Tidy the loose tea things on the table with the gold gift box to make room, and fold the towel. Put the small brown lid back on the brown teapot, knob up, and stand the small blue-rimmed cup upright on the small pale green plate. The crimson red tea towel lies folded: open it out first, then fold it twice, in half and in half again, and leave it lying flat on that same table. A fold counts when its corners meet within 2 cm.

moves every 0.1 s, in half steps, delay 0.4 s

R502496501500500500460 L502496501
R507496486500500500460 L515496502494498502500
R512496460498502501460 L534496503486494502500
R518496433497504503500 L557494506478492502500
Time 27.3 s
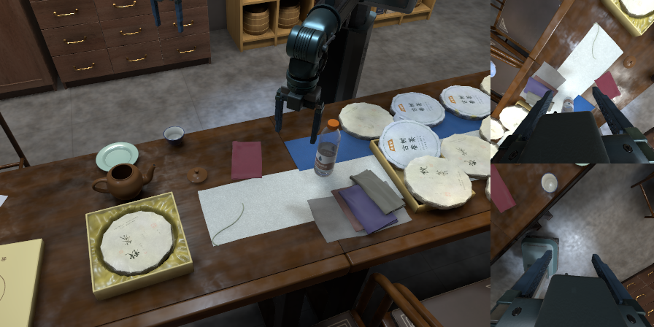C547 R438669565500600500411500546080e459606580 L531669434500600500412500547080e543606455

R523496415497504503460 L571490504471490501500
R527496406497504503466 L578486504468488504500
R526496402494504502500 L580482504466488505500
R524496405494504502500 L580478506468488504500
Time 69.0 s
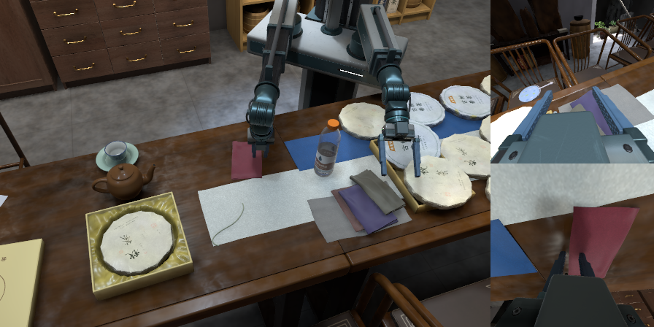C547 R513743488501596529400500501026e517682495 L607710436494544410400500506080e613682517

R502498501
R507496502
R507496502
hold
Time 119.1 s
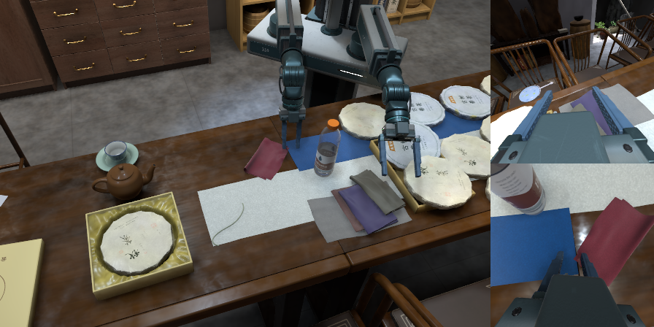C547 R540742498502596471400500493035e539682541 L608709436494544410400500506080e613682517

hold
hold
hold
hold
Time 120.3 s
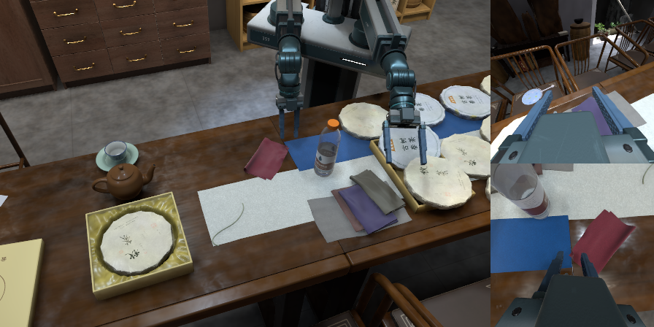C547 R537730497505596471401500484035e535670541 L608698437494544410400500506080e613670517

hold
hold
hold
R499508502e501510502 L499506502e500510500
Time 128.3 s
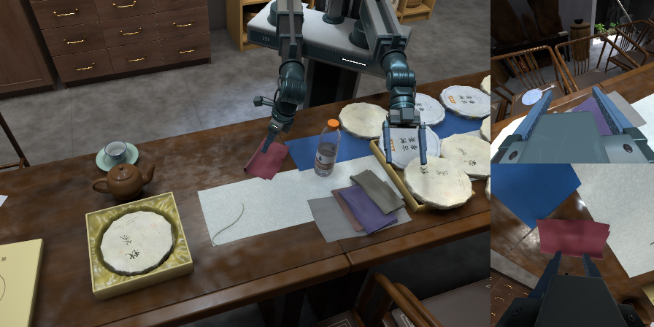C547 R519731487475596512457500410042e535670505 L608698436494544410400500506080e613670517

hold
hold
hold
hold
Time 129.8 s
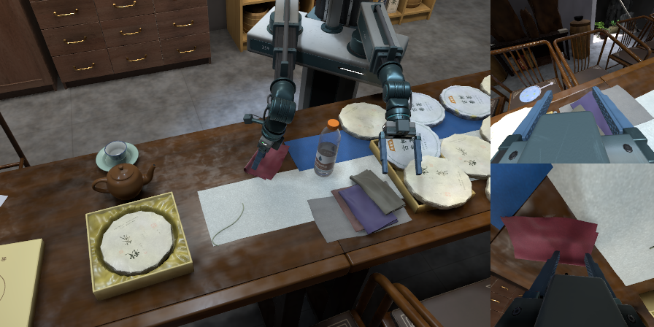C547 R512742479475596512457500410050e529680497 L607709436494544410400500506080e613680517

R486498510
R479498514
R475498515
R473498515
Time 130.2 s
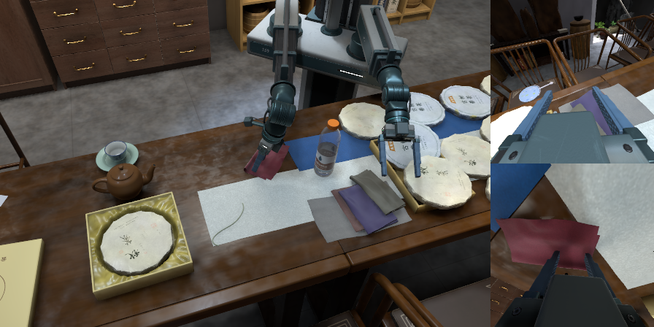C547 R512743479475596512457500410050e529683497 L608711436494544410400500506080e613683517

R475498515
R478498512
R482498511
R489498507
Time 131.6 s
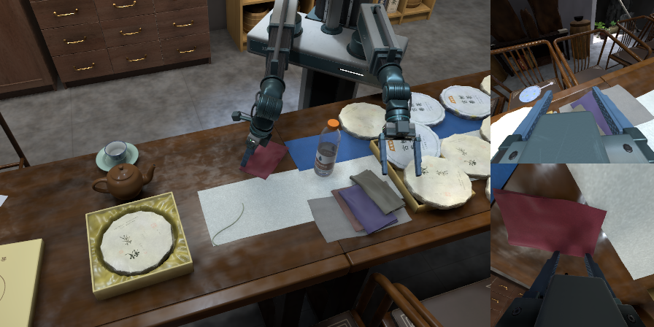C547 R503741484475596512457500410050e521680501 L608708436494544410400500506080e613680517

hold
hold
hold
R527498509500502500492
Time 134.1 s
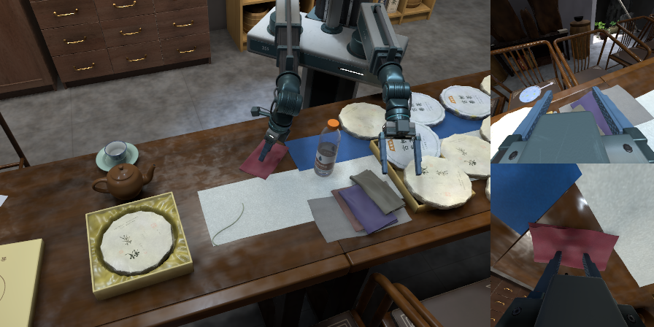C547 R517741488475596512455499411042e533681506 L607708436494544410400500506080e613681517

R499500502 L501500502
R499502502 L501502502
R499504502 L501504502
R501504502 L499504502
R500506500 L499504502
R500506500 L499506502
R501508502 L501506502
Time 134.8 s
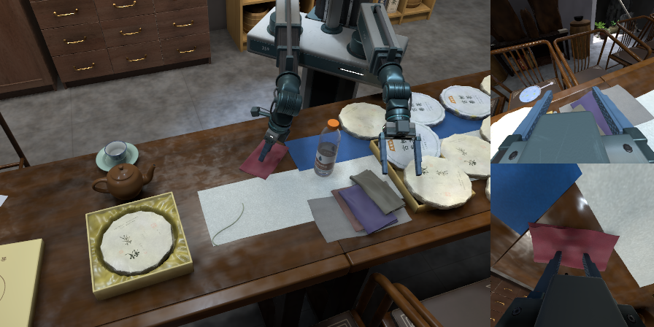C547 R517742488475596512455499411042e533681506 L608709436494544410400500506080e613681517

R501506502 L501506502
R501506502 L501506502
R501506502 L501504502
R501496502e501498502 L498496501e500498500
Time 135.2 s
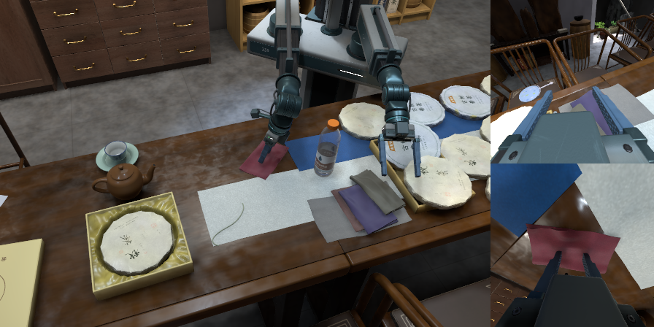C547 R517743488475596512455499411042e533683505 L607711436494544410400500506080e613683517

R498496499500500500500 L498496499
hold
hold
hold
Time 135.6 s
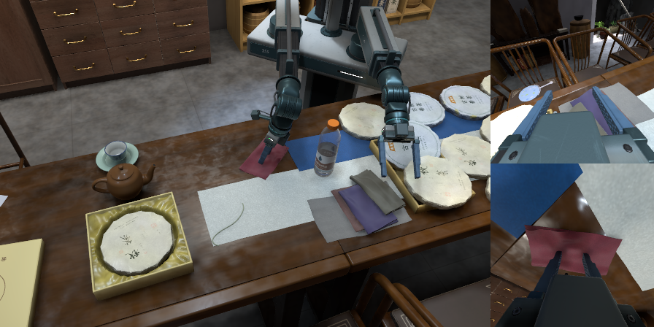C547 R517744488475596512455500411042e533684505 L608712437494544410400500506080e613684517

hold
R501498502
hold
hold
hold
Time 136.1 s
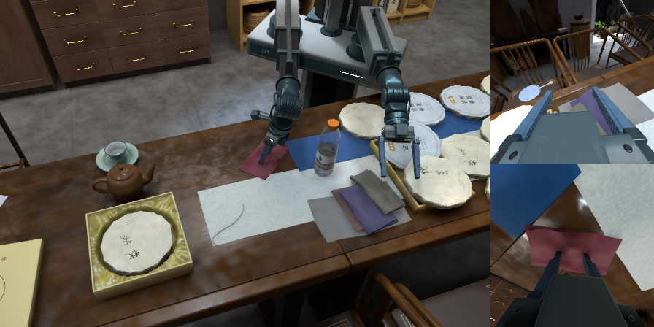C547 R517744488475596512455500411042e533684505 L608712436494544410400500506080e613684517

R501498502500500500490 L501498502
R501498502500500500490
R501498502500500500490
R499498502500500500490
R499498502500500500490
R499498502500500500490
R500498500500500500490
hold
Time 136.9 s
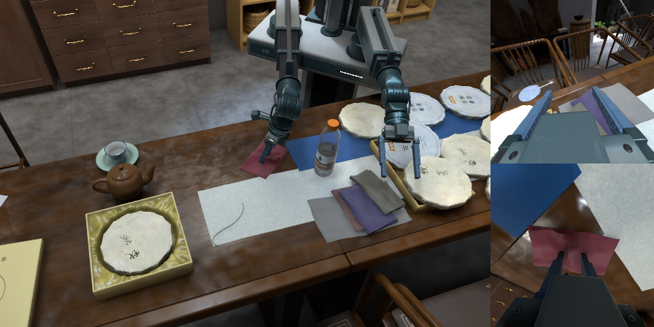C547 R517744488475596513455500411032e533684505 L608712436494544410400500506080e613684517

R501498502500500500490
R499498502500500500490
R499498502500500500494
R499498502500500500494
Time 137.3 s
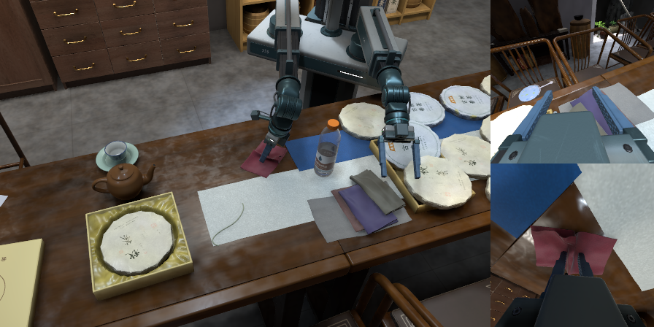C547 R517744488475596513455500411022e533684505 L608712436494544410400500506080e613684517

R501498502
hold
hold
R501498502500500500490
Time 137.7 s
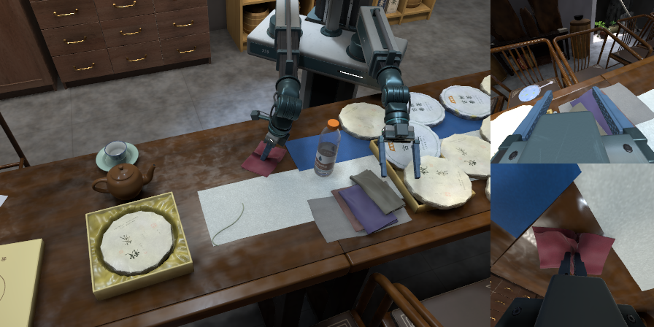C547 R517744488475596513455500411006e533684505 L608712436494544410400500506080e613684517

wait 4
R498498501491500504500
R496496499482500509500
R491492498474500513500
R491488496469500516500
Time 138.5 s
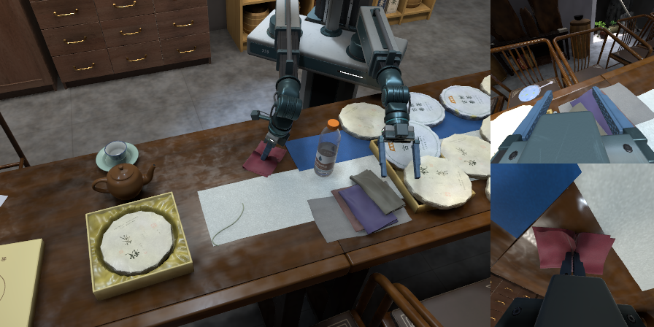C547 R517744488475596513454500411003e533684505 L608712436494544410400500506080e613684517

R491482498467500517500
R491476498467500517500
R489472499467500517500
R489468497467500517500
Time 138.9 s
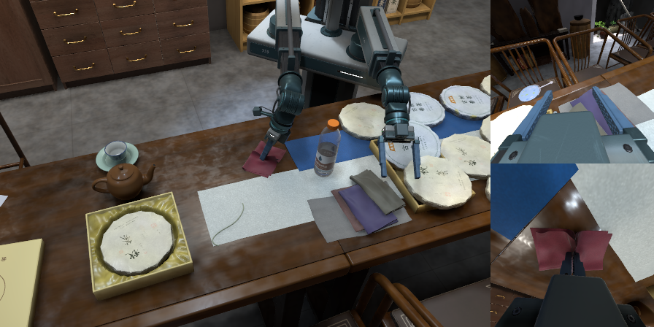C547 R516744487468595500455485412003e535684510 L608712436494544410400500506080e613684517

R484464494467498517500
R477460492467498517500
R468454490467500517500
R459450484467500517500
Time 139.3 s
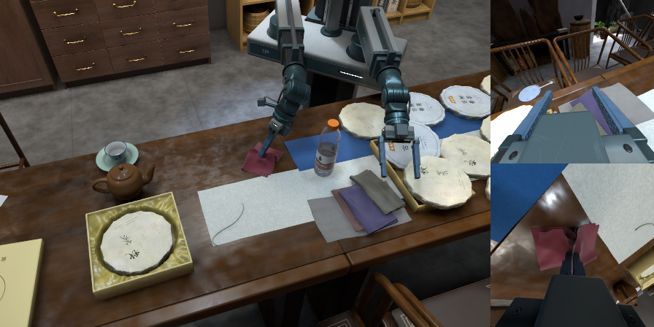C547 R514739486457588479458460419003e540684523 L608712436494544410400500506080e613684517

R447448479467500517500
R440446477469500514500
R445448479473500513500
R454454483476500512500
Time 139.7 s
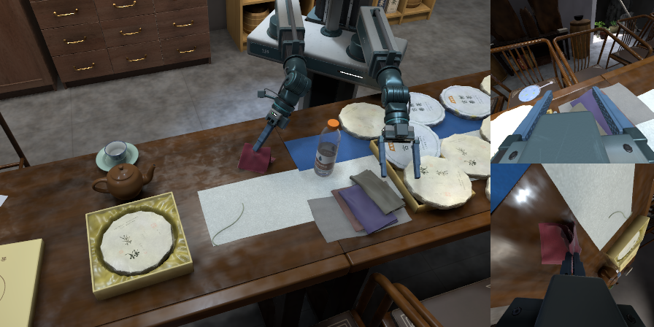C547 R508731484447575460465438430003e541684533 L608712436494544410400500506080e613684517

R473470491
R491486498495500503500
hold
hold
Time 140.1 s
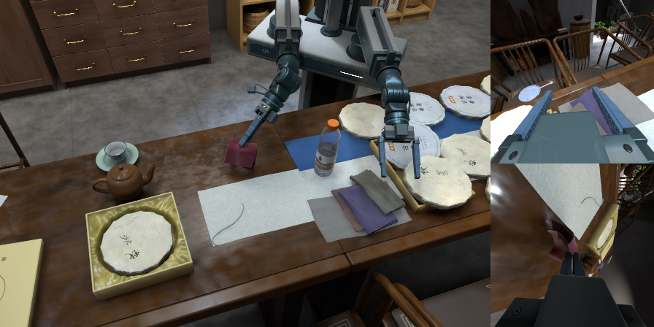C547 R497721479440559446472421445003e536684538 L608712436494544410400500506080e613684517

hold
hold
hold
hold
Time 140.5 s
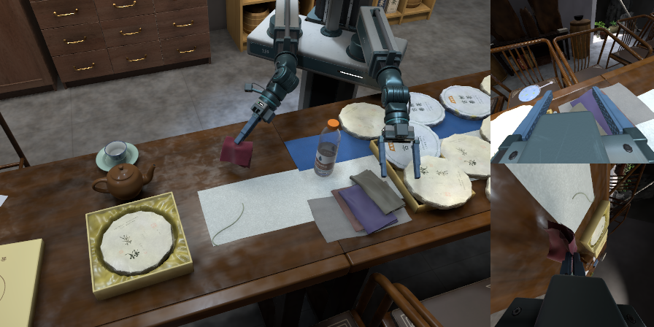C547 R495719478439555443474418448003e534684539 L608712436494544410400500506080e613684517

hold
hold
hold
hold
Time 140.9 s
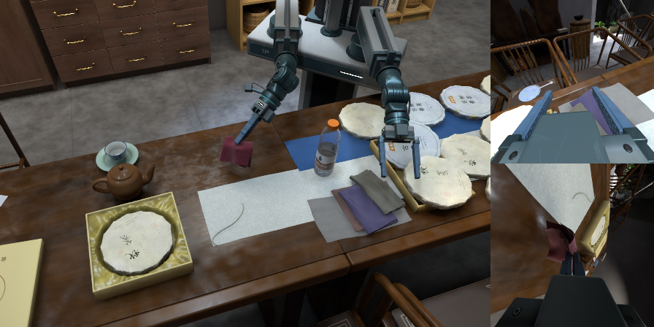C547 R495719478439555443474419448003e534684539 L608712436494544410400500506080e613684517

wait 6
R507510517507500496500
R515524533514500492500
R525534549520500491500
R529538556524500488500
R530540560526500487500
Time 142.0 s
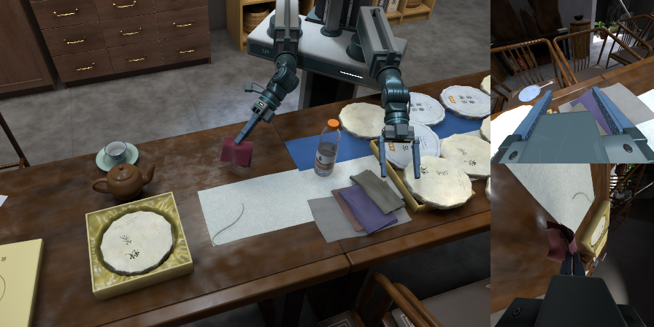C547 R495719478439556444474419448003e534684539 L608712436494544410400500506080e613684517

R528540561525502485500
R530538560527502485500
R530534558527500487500
R526528551524498488500
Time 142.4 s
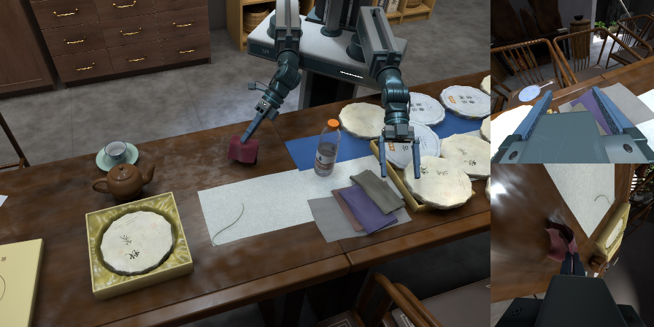C547 R500727488444568453468429437003e536684542 L608712436494544410400500506080e613684517

R519522542518500489500
R511510526511500493500
R504502509
hold
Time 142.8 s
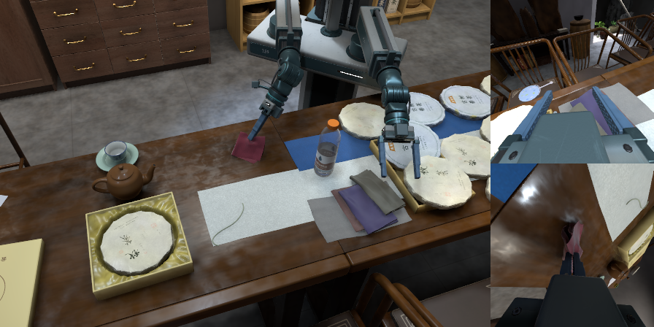C547 R506735501451580467462446425003e538684546 L608712436494544410400500506080e613684517

hold
hold
R501498502
R501506502e500508500 L499506502e500508500
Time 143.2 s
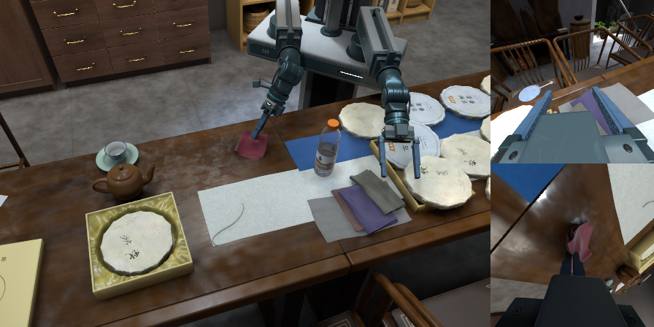C547 R508737505454584472460452422003e538684548 L608712436494544410400500506080e613684517

R501518502e499520498 L499518502e500520500
R499524502e499526498 L501524502e500526500
R499516502e499518498 L501516502e500518500
hold
R500498500
hold
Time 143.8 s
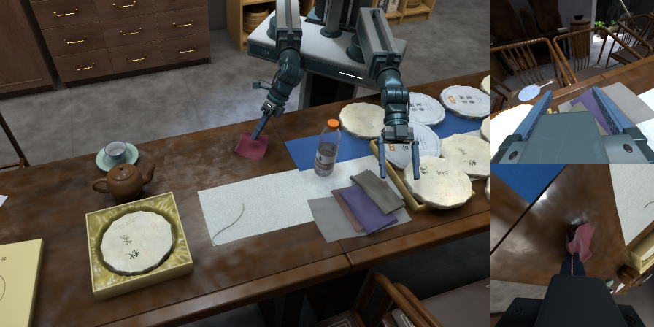C547 R508739505454584472460452422003e538686547 L607714436494544410400500506080e613686517

hold
R501498504
R502498508
R505498511
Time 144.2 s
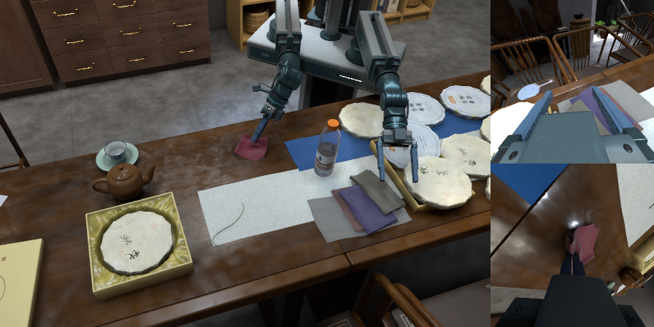C547 R508741505454584472460452422003e538688548 L608716436494544410400500506080e613688517

R508498514
R509498518
R507498519
R506498515
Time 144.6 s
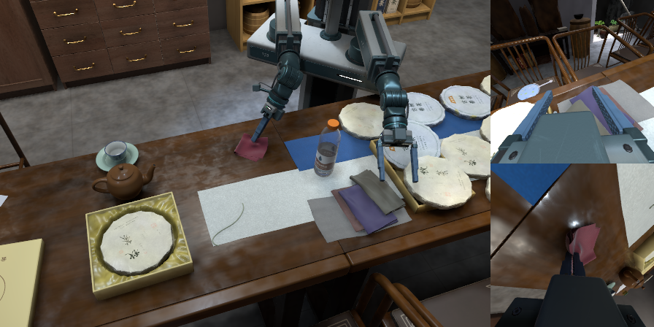C547 R509741506454584472460452422003e538688548 L608716436494544410400500506080e613688517

hold
R501498504
hold
hold
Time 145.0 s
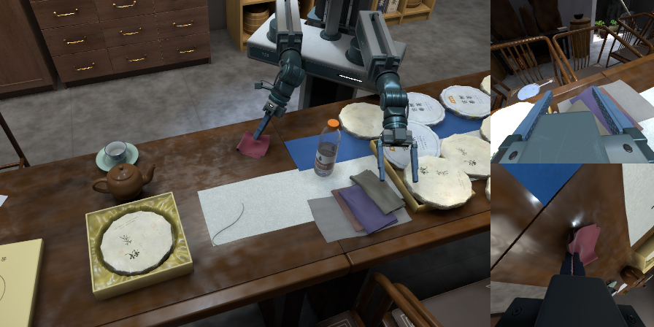C547 R510741509454584472460452422003e539688551 L608716436494544410400500506080e613688517

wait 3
R501500502
hold
hold
R498498501500500500515
hold
hold
R501498502
hold
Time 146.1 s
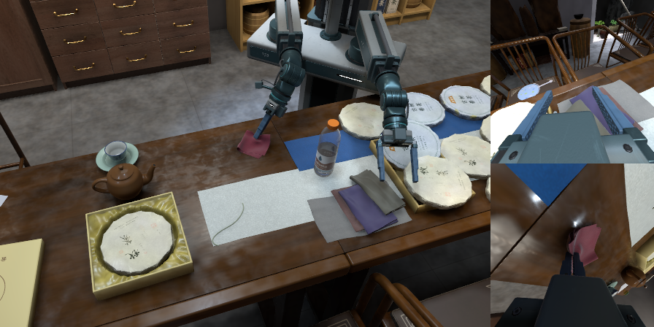C547 R511741509454584472460452422003e539688552 L608716436494544410400500506080e613688517

hold
R501498504
R506498513
R510498522
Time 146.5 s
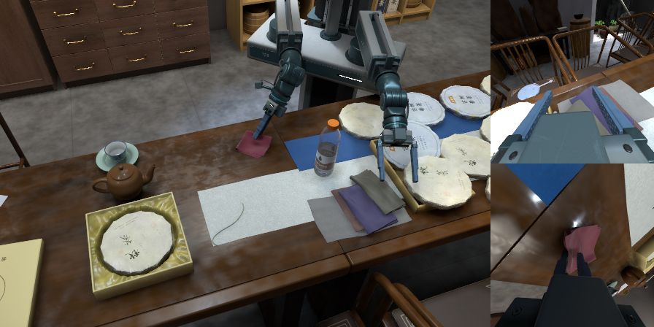C547 R511741509454584472460452422018e539688552 L608716436494544410400500506080e613688517

R513498527
R513498527
R512498524
R508498516
R504498509
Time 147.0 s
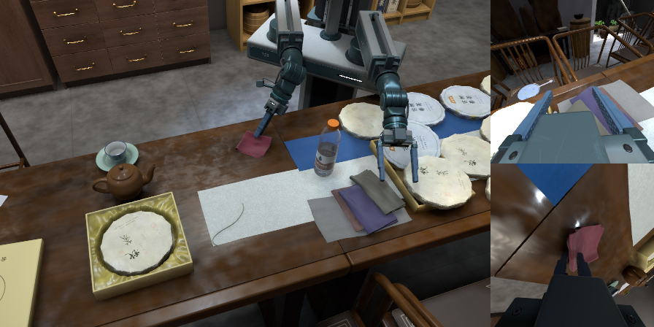C547 R512741512454584472460452422018e540688554 L608716436494544410400500506080e613688517

hold
hold
hold
R499494502 L501494502
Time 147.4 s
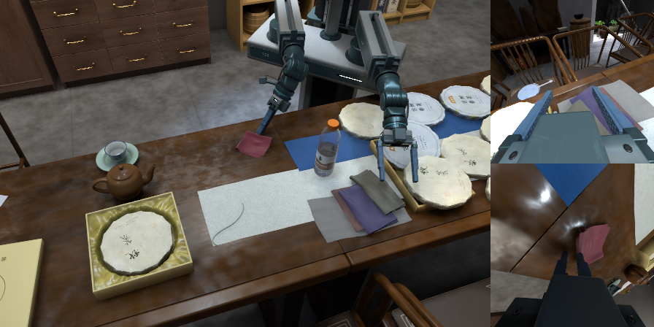C547 R514741516454584472460452422018e542688559 L608716436494544410400500506080e613688517

R499480502e502484499 L501480502e500484500
R500462500e502466499 L500462500e500466500
R500448500e504456501 L498448501e500456500
R501442502e505454503 L499442502e499454502
R499442502500500500500e505454503 L501442502e501454504
R499450502e500454500 L501452502e500454500
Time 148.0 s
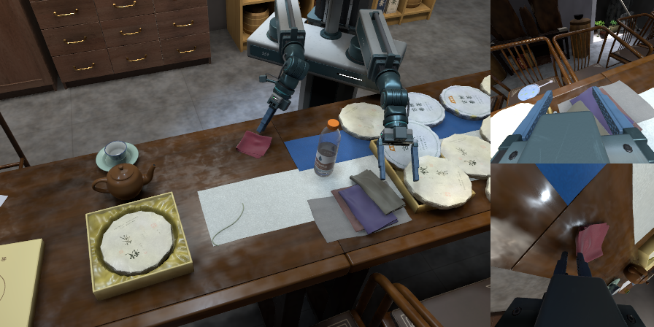C547 R514739516454584472460452422018e542687559 L608714436494544410400500506080e613687517

R500466500e497466497 L501468502e499466498
hold
hold
hold
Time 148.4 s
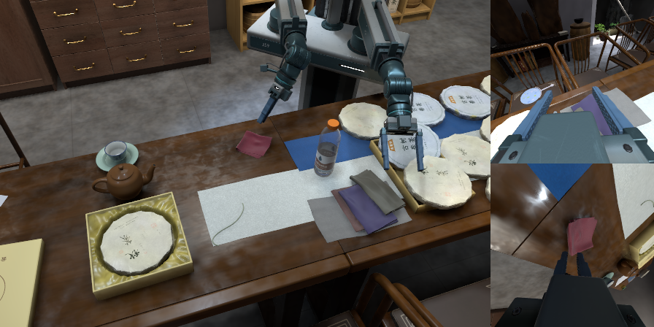C547 R514728516453584471461451422018e543677559 L608703436494543410400500506080e613677518

hold
R498502501498508494540
R498508499499516488500
R497512495498522484500
